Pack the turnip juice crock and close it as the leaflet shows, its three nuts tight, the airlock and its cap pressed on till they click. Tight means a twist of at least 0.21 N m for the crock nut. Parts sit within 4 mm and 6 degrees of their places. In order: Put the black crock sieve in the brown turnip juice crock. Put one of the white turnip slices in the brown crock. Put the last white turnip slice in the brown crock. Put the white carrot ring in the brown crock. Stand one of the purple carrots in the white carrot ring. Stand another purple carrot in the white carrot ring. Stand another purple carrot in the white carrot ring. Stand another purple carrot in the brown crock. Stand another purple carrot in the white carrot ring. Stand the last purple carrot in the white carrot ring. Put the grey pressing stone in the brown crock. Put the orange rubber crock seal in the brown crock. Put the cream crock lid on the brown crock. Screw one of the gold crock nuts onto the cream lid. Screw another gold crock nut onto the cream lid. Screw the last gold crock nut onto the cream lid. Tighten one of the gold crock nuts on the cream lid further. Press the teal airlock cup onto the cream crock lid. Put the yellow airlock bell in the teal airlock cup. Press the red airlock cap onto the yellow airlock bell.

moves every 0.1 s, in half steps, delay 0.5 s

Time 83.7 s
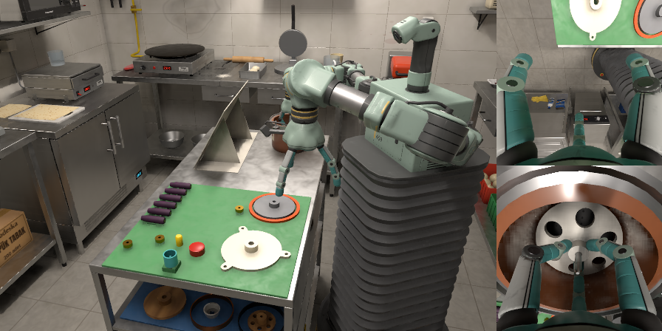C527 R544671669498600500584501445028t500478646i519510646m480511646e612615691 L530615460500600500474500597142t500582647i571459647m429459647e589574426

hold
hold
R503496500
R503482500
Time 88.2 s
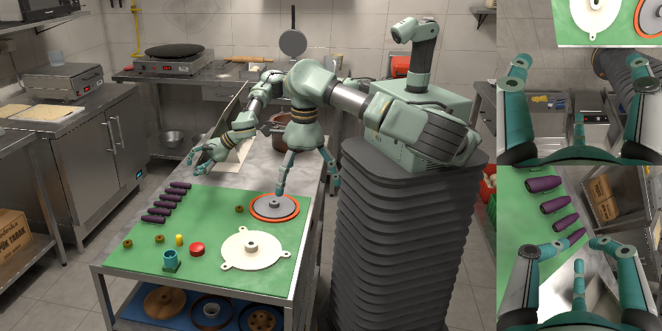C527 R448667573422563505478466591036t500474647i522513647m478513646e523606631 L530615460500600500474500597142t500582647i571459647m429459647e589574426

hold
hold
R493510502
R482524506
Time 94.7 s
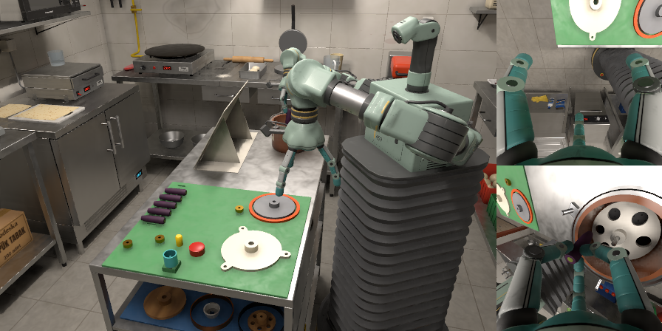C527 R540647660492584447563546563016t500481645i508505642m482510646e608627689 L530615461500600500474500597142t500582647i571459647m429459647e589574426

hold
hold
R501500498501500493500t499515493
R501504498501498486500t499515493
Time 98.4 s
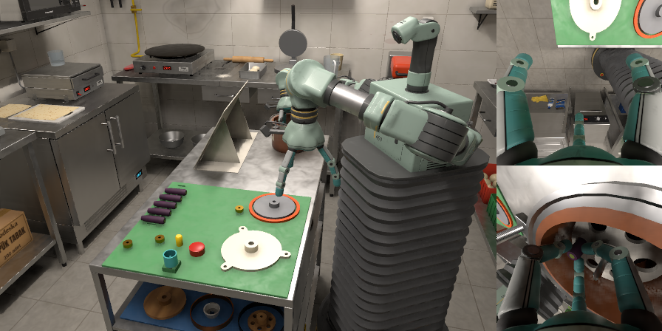C527 R540668660501585447567538563022t500478646i511506643m480511646e609632688 L530615461500600500474500597142t500582647i571459647m429459647e589574426

R442450388517480540500i503502501
R434480376518480538500
R429494375518480538500
R425498374518478538500i501500500
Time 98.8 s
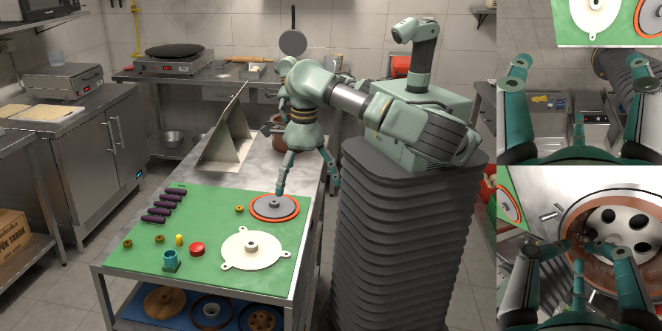C527 R539653659496586449562542566028t500477646i516509645m479511646e607628689 L530615461500600500474500597142t500582647i571459647m429459647e589575426

R421498376519478536500
R418498376522478536500
R415498376522480536500
R413500379523480535500
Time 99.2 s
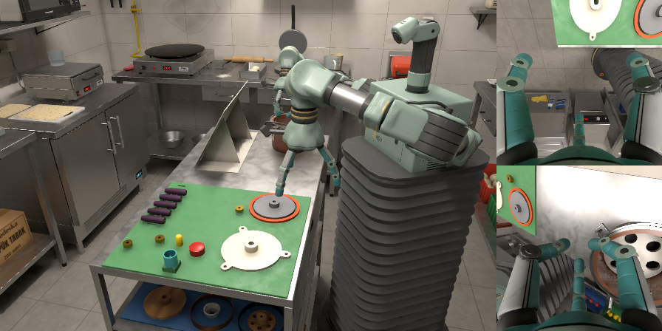C527 R530642643483588456544546577034t500475647i521513647m478512647e598626689 L530615460500600500474500597142t500582647i571459647m429459647e589574426

R412500381523480535500e384390443
R409500384526478534500e378390425
R404500387529480534500e374394407
R397500392530480533500
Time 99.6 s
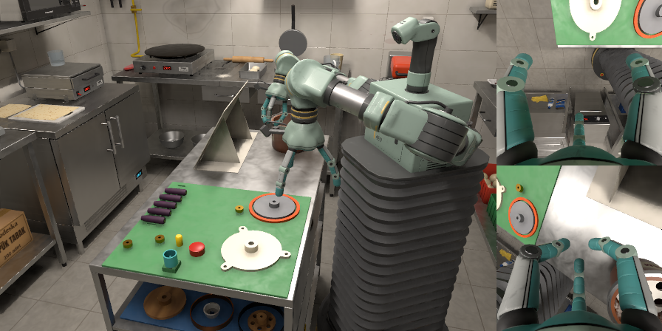C527 R517642623470588464525544586034t500475647i522513647m478512647e585615687 L530615461500600500474500597142t500582647i571459647m429459647e589574426

R393502397531480531500
R387500402531480531500
R384502405533482529500
R380506409533482529500
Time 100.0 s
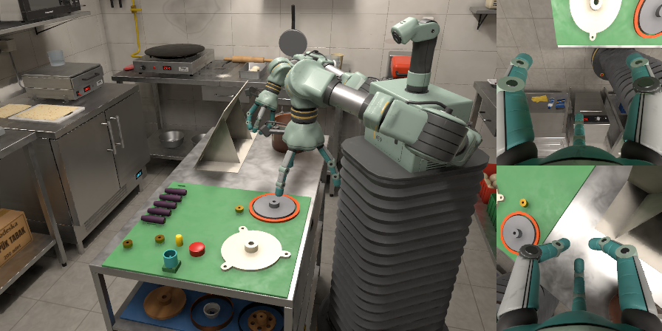C527 R502642604457586472507534594034t500475647i522513647m478512647e566597679 L530615461500600500474500597142t500582647i571459647m429459647e589574426

R381516415536484529500e411482362
R380530422537484528500e418498360
R381544428538484526500e425512358
R391566437539486525500e430538362
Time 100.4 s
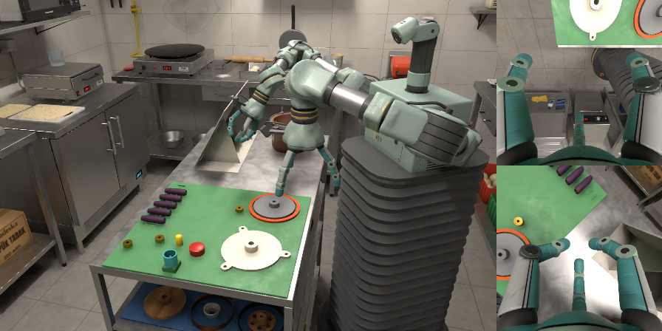C527 R485643587445581481491517598034t500475647i522513647m478512647e547584661 L530615460500600500474500597142t500582647i571459647m429459647e589574426

R407590447539486525500e438558371
R430612463539488522500
R452620479533490519500
R474610491525492513500
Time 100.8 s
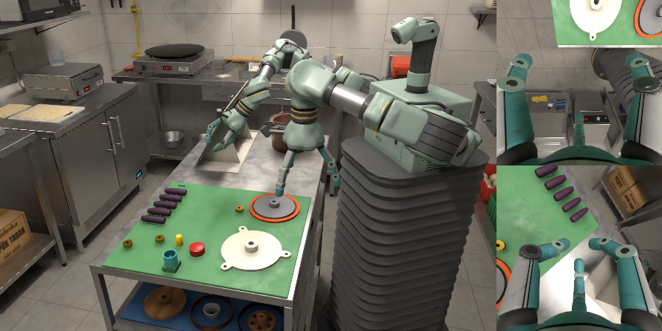C527 R465645572434574490480496598034t500475647i522513647m478512647e533580639 L530615460500600500474500597142t500582647i571459647m429459647e589574426

R490588500
R497558503
R502530504
hold
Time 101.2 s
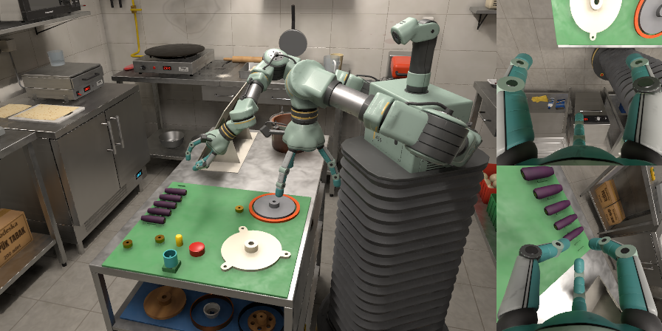C527 R448658562425567500475472593034t500475647i522513647m478512647e523586618 L530615460500600500474500597142t500582647i571459647m429459647e589574426

hold
hold
hold
hold
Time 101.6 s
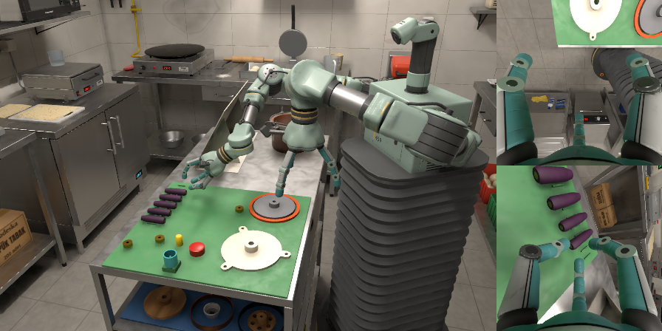C527 R445673561422562504474461588034t500475647i522513647m478512647e519597610 L530615460500600500474500597142t500582647i571459647m429459647e589574426

hold
R502498504
hold
R502498504
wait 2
R492510506
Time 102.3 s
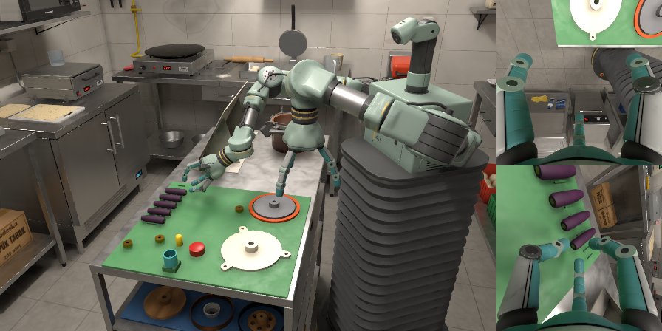C527 R445675561422562504474461588034t500475647i522513647m478512647e519598610 L530615460500600500474500597142t500582647i571459647m429459647e589574426

R482522509
R471534513
R469538513499500502500
R470530511
R474520510
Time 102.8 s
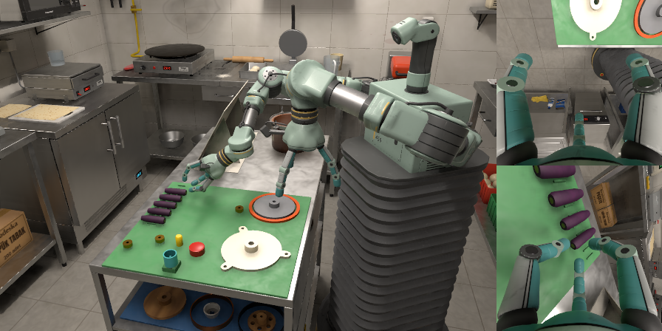C527 R445675562422562504474461588034t500475647i522513647m478512647e519598611 L530615460500600500474500597142t500582647i571459647m429459647e589574426

R477508509
R481504508
R488500505
hold
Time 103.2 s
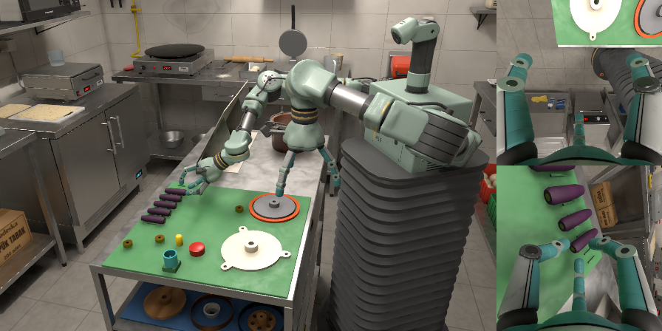C527 R441680563422562504474461588034t500475647i522513647m478512647e518603610 L530615460500600500474500597142t500582647i571459647m429459647e589574426

hold
R502498501t500504500i496498500m504498500
Rt500505500m505497500
Rt500505500i496498500m505497500
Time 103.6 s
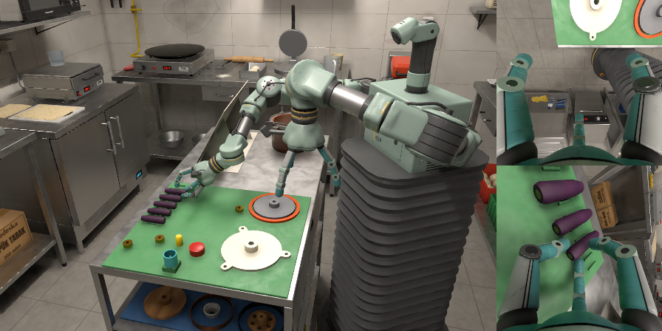C527 R436683564421562504474461588034t500475647i522513647m478512647e518607609 L530615460500600500474500597142t500582647i571459647m429459647e589574426

Rt500501500i496497500m501500500
Rt500504498i496497498m506496497
Rt500510495i489494494m513491493
Rt500516492i483491489m520487488
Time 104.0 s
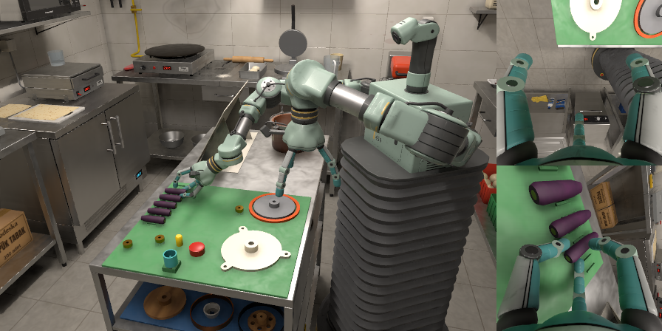C527 R435683565421561504474461588033t500476647i521512647m479512647e518608609 L530615460500600500474500597142t500582647i571459647m429459647e589574426

R503498500t500516493i485492491m519486488
Rt500512495i490494495m516488491
R503500500t500510496i493495497m514488492
Rt500512494i491494495m516487490
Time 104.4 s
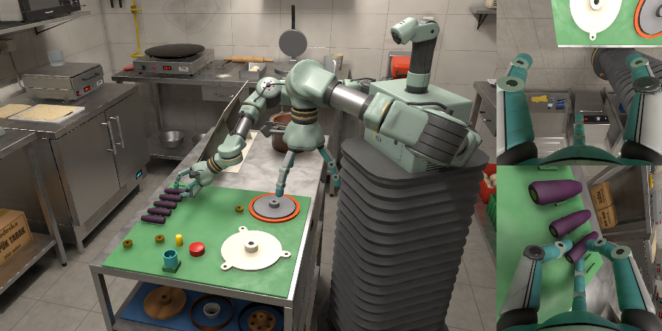C527 R435683565421561504474461588025t500479647i516509646m482511647e518608609 L530615460500600500474500597142t500582647i571459647m429459647e589574426

Rt500514494i489493494m518486489
Rt500515493i488493493m518485488
hold
Rt500514493m518484488
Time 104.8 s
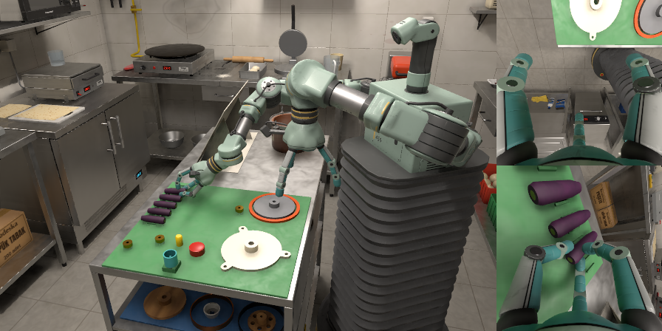C527 R435683565421561504474461588019t500481646i512507643m483512646e518608609 L530615460500600500474500597142t500582647i571459647m429459647e589574426

R502486501
R503460503
R506422502494500495500
R512386505486502489500t500510495i496498498m513487492
R522364508477504484500
R535358514474506481500m513486491
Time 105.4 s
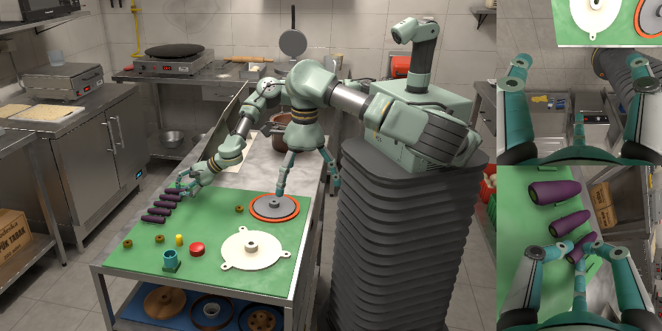C527 R435683565421561504474461588019t500481646i511507643m483511646e518608609 L530615460500600500474500597142t500582647i571459647m429459647e589574426

R550362518471508479500m512486492e534410559
R565370522472508477500t500512495i495498498m514485491
R581382528473508476500t500513494i493497496m516484489
R597398533473508476500t500515493i491496495m518483487
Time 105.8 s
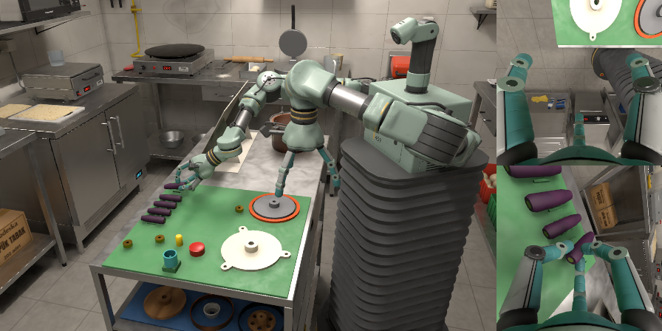C527 R435674565422563503473464589018t500481646i510506643m483511646e519601612 L530616460500600500474500597142t500582647i571459647m429459647e589574426

R612420540475510474500
R624440548475510474500
R631462551476512473500
R633478552476512473500
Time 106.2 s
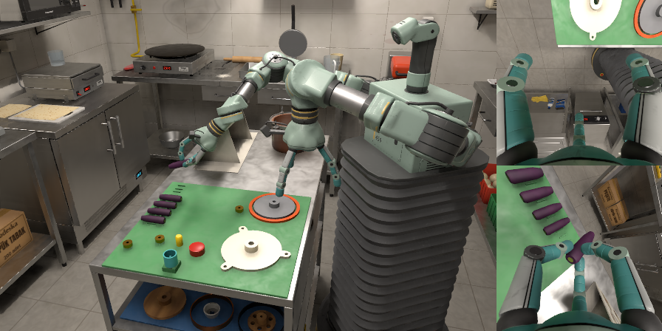C527 R442652567430571495474481595018t500481646i510506643m483511646e524585623 L530615460500600500474500597142t500582647i571459647m429459647e589574426

R632490554478512474500
R629494560479512472500
R628498568480512471500e573526594
R623498577480514471500i492497496m518482487e579536593
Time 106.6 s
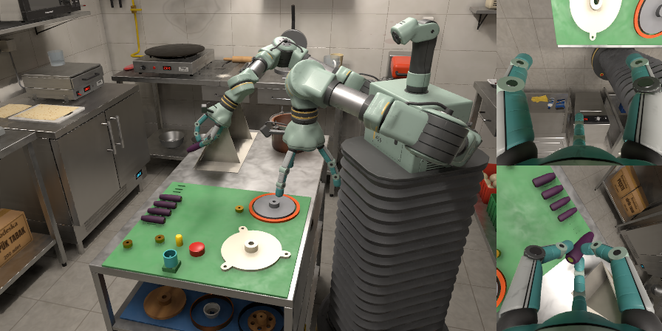C527 R459638573440579487477498597017t500481646i510505643m483510646e534576638 L530615460500600500474500597142t500582647i571459647m429459647e589574426

R618498584480514471500e586548594
R615500590481514469500e588560588
R612500594481512469500e591582585
R608500602483512468500t499516492i493497496m517483487e590596576
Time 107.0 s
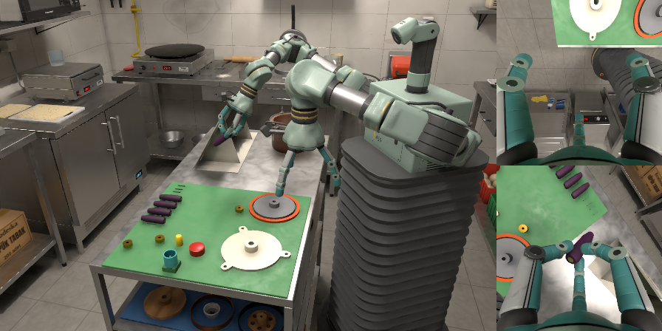C527 R480635582451585480484514598017t500481646i510505643m483510646e544578655 L530615460500600500474500597142t500582647i571459647m429459647e589574426

R603498608484514469500
R599498612485514467500
R597498616485514467500i494497497
R593498617487514466500
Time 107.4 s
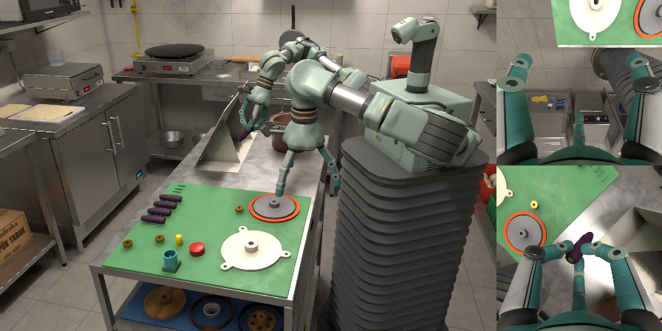C527 R500635595463589473495527596017t500481646i509505643m483510646e559585671 L530615460500600500474500597142t500582647i571459647m429459647e589574426

R588498616490514466500
R583498620490514466500e558578511
R579502622492514465500
R576504625491514464500
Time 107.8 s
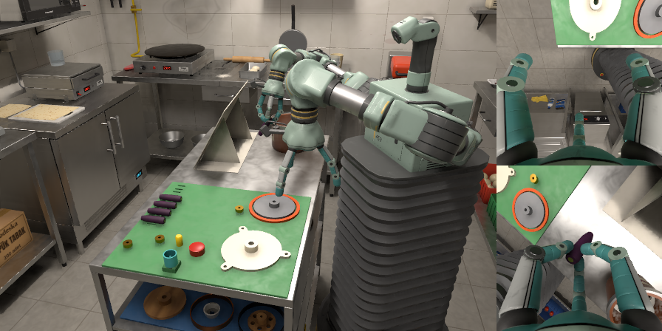C527 R517635612476591466507536593017t500481646i509506643m483510646e574602683 L530615461500600500474500597142t500582647i571459647m429459647e589574426

R576512625492514465500
R576524622492514465500t499515492i495498497m517482487
R566548606495512468500
R549576582497510472500e563490505
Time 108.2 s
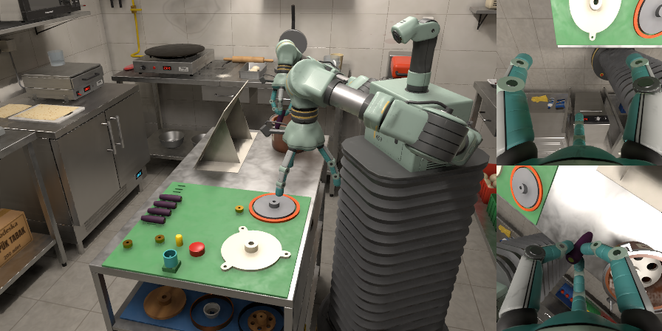C527 R531635631490592461520540589017t500481646i510506643m483510646e587617688 L530615461500600500474500597142t500582647i571459647m429459647e589574426

R532586552498508480500t499514493i495498498e550496502
R515578525e533498501
R506552508
R503526500
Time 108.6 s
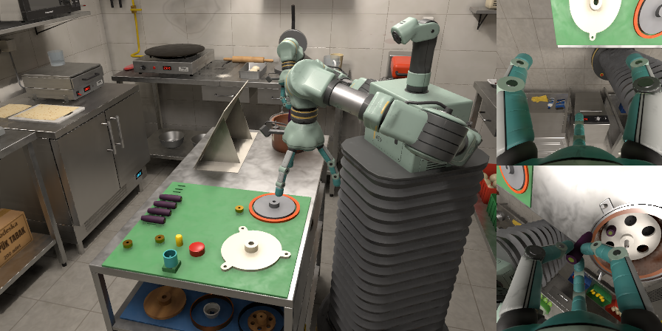C527 R543637652504590456534540585017t500481646i510506643m483510646e598623689 L530615461500600500474500597142t500582647i571459647m429459647e589574426

hold
Rt499515493i496498498
hold
Rt499514493i496499498
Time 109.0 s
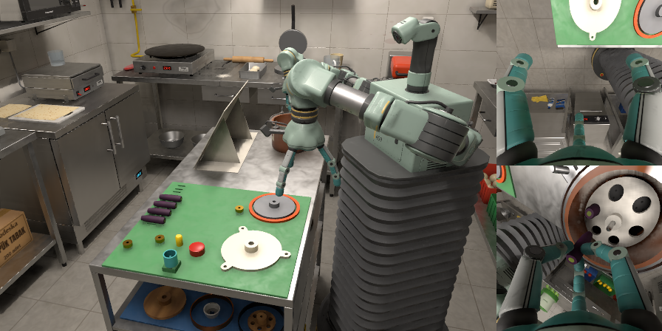C527 R549649662513587453543537582017t500481645i510506643m483510646e608622690 L530615461500600500474500597142t500582647i571459647m429459647e589575426

Rt499515493
hold
Rt499515493
R503496497t499515493
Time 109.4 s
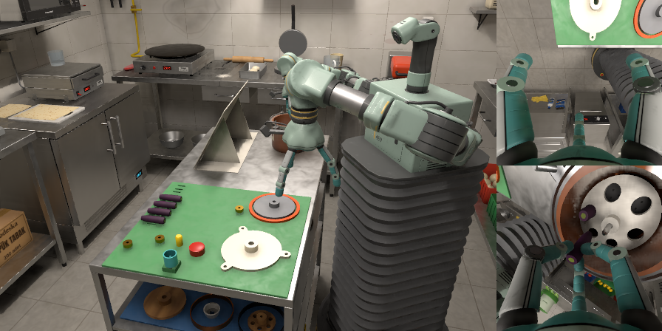C527 R549653663514588454544537582017t500482645i510506643m483510646e609622690 L530615460500600500474500597142t500582647i571459647m429459647e589575426

Rt499515493i497499499
Rt499515493
Rt499515493m517481487
Rt499515493
Rt499515493
Rt499515493
R504498498500496500500t499515493
R504498498502490501500t499515493
R501498498502482501500t499515493e487476503
R501498498503476503500t499515493
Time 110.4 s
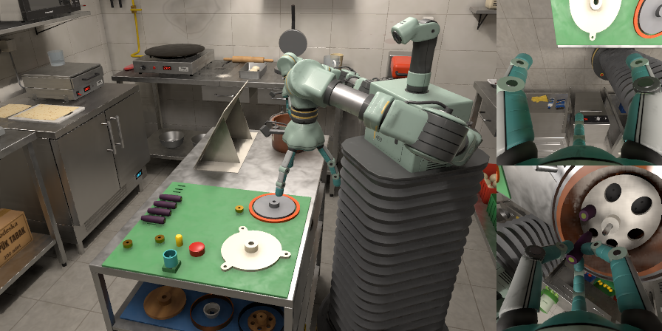C527 R549653662514588454544537582018t500481646i510506643m483510646e609623690 L530615461500600500474500597142t500582647i571459647m429459647e589575426

R501498498502466501500t499515493
R501498498500460503500t499515493
R501500498500454503500t499515493
R501500498500454503500t499515493
R503500497499452502500t499515493
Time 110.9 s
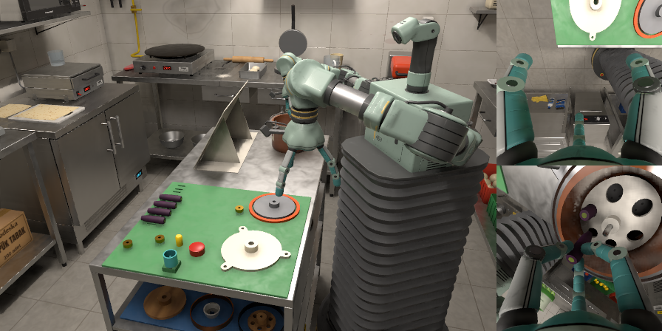C527 R550653663516588455538536585018t500481646i510506643m483510646e608621690 L530615461500600500474500597142t500582647i571459647m429459647e589574426

R503500497497454500500t499515493
R503502497497456500500t499515493
R503508497497462500500t499515493
R502524494497474500500t499515493
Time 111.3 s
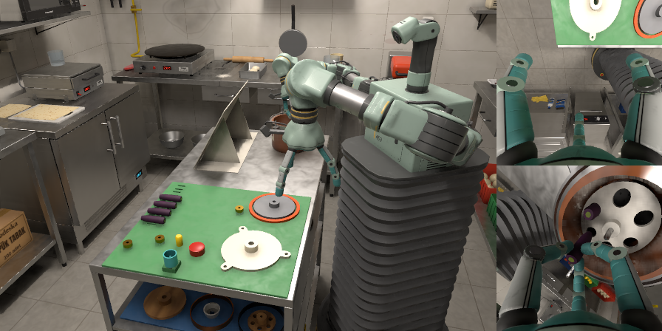C527 R550654663524588460518536591018t500481646i510506643m483510646e605616690 L530615461500600500474500597142t500582647i571459647m429459647e589574426

R502540494t499515493
R504548493t499515493
R502544494t499515493
R502536494t499515493
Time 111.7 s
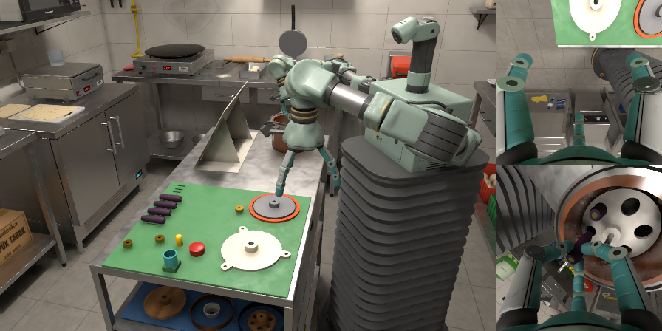C527 R550654663534588467494538592018t500481646i510506643m483510646e600612690 L530615461500600500474500597142t500582647i571459647m429459647e589574426

R503528497t499515493
R503516497t499515493
Rt499515493
Rt499515493
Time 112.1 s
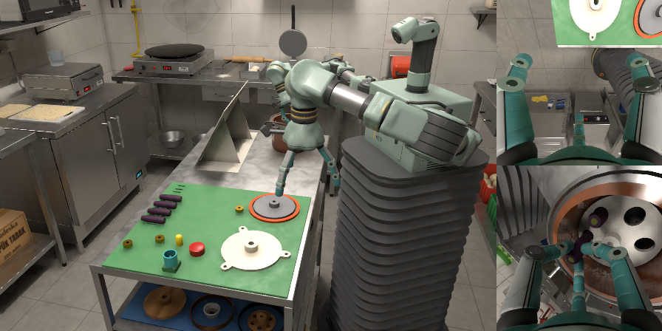C527 R550661662537588469486539591018t500481646i510506643m483509646e598612690 L530615461500600500474500597142t500582647i571459647m429459647e589574426

Rt499515493
Rt499515493
Rt499515493
R503498500t499515493
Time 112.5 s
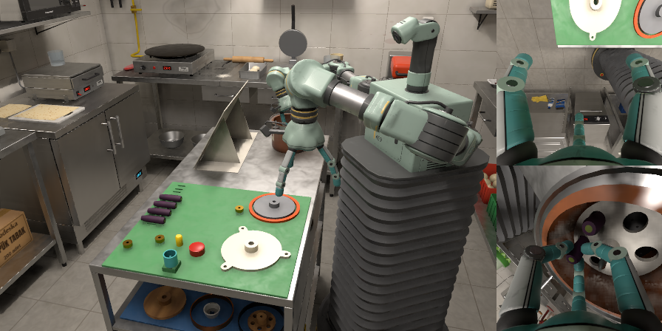C527 R550666661537588468486539591018t500481646i510506643m483509646e598612690 L530615461500600500474500597142t500582647i571459647m429459647e589574426

R504498501t499515493
R506498502t499508497i499500500m510491495
Rt500501500i499500500m501500500
Rt500499500i501501500m499501500
Rt500497500i502501500m498501500
Ri503501500m498500499
Ri502501500
Ri504502501m500499500
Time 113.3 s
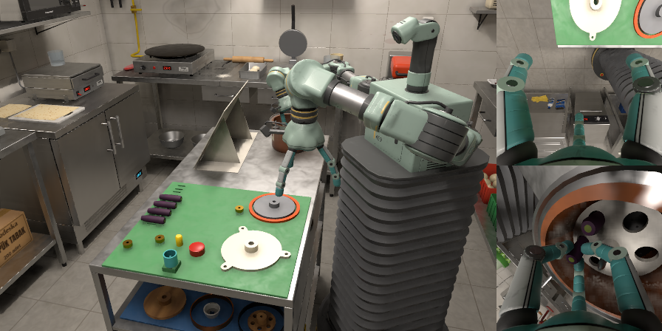C527 R550666662536588468486539591018t500481646i510506643m482510646e599612690 L530615461500600500474500597142t500582647i571459647m429459647e589574426

Rt500499500i505503502m499500500
R503496500i506504502
R503494500i505503502
R503480500t500499500
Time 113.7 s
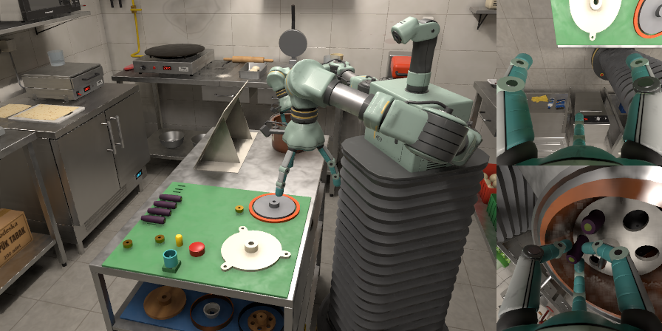C527 R550666662536588468486539591023t500478646i512507644m480512647e599612690 L530615461500600500474500597142t500582647i571459647m429459647e589574426

R500456500i502501501
R494426492501498506500t500498500i503502500m499501500
R483400473501498514500
R468398445503498521500
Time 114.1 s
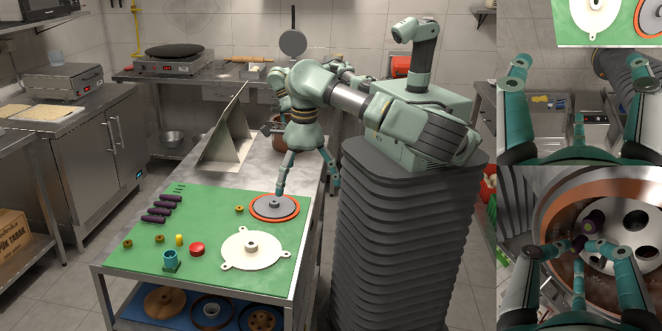C527 R550666662536588468486539591028t500477646i517510645m479511646e599612690 L530615461500600500474500597142t500582647i571459647m429459647e589574426

R452418417506498528500
R441446395506498531500
R433470383506498534500
R430482378506498534500
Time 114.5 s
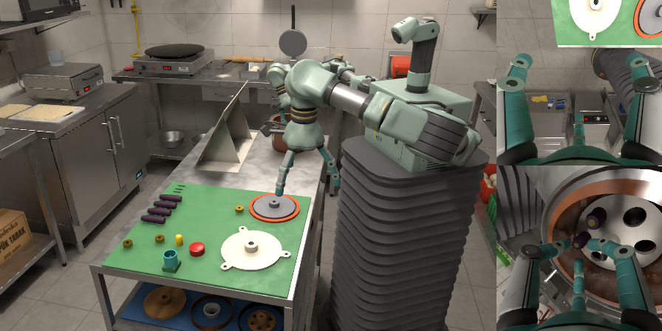C527 R550660662536588468486539591032t500476646i520512646m479512646e599611690 L530615461500600500474500597142t500582647i571459647m429459647e589574426

R427488375506498534500
R424492375505498535500
R421494378505498535500
R417496380506498534500
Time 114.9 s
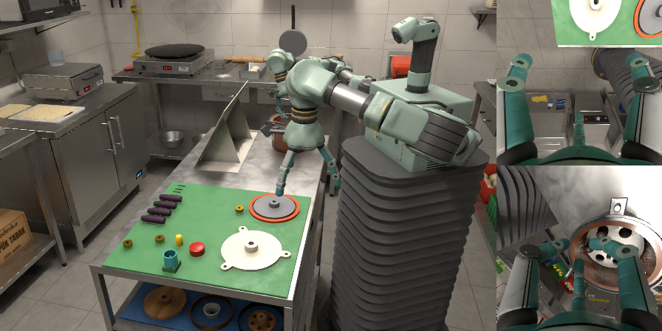C527 R543647651524593471479534592035t500475646i522513646m478512646e593610689 L530615460500600500474500597142t500582647i571459647m429459647e589574426

R416498385506498534500e399478453
R413502385506498534500e395472442
R409502384508498535500e394476436
R406504384509498533500
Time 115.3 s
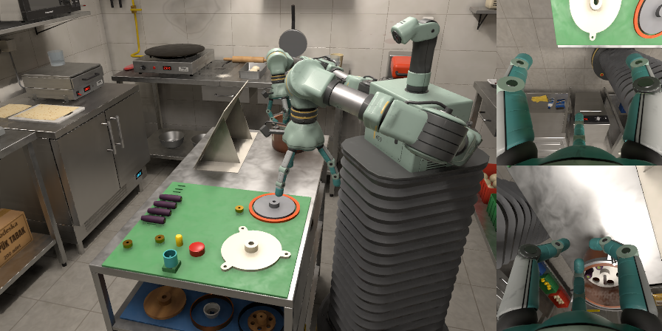C527 R530645631506597476472525593035t500475646i522513646m478512646e580609686 L530615461500600500474500597142t500582647i571459647m429459647e589574426

R404502387509498533500
R403502392509498533500
R402498399510498534500
R398498403512498533500
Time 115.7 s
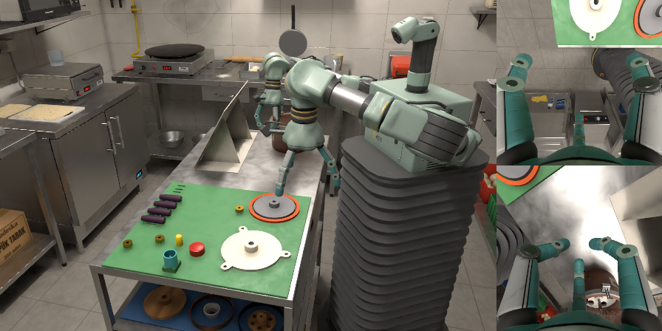C527 R516645612488597479467516593035t500475646i522513646m478512646e564605679 L530615460500600500474500597142t500582647i571459647m429459647e589574426

R393496410513498534500
R391496413512500533500
R388496416513500534500
R385502419513500534500
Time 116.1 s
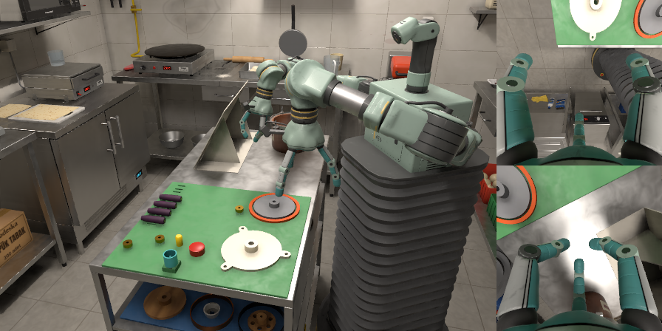C527 R499646593471594484464505593035t500475646i522513646m478512646e547602666 L530615460500600500474500597142t500582647i571459647m429459647e589574426

R384512420515498533500
R383526425515500533500
R386540427515500533500
R396560435515500533500e462528391
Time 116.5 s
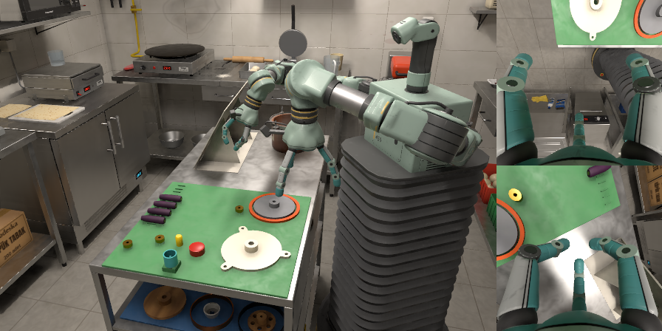C527 R482646578454588489464492593035t500475646i522513646m478512646e533601650 L530615460500600500474500597142t500582647i571459647m429459647e589574426

R406584444516500531500e470530395
R425600456514500530500e476526400
R450612469512500526500e483526411
R473602483510500519500e489524429
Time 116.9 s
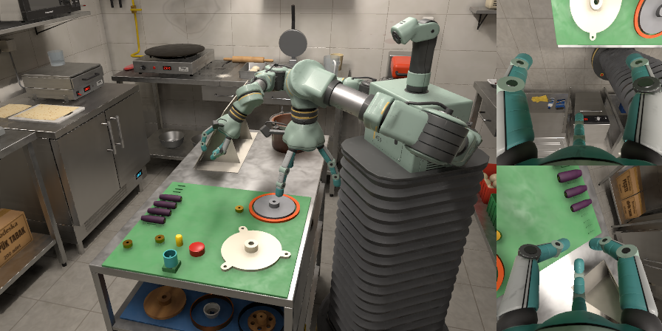C527 R462647564439579495466479592035t500475646i522513646m478512646e524601632 L530615460500600500474500597142t500582647i571459647m429459647e589574426

R489582494e494524451
R497552500e497520472
hold
hold
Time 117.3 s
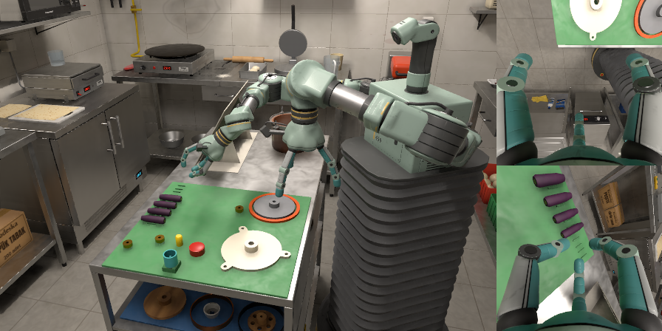C527 R446659553427568502471466590035t500475646i522513646m478512646e519606615 L530615460500600500474500597142t500582647i571459647m429459647e589574426

hold
R503500503
hold
hold
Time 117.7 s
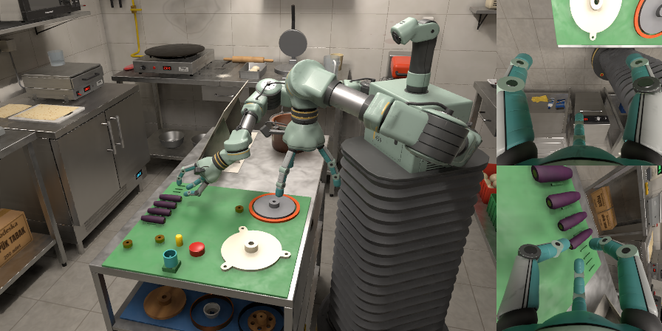C527 R442674551421562504474460588035t500475646i522513646m478512646e518609606 L530615460500600500474500597142t500582647i571459647m429459647e589574426

hold
R502496504
hold
hold
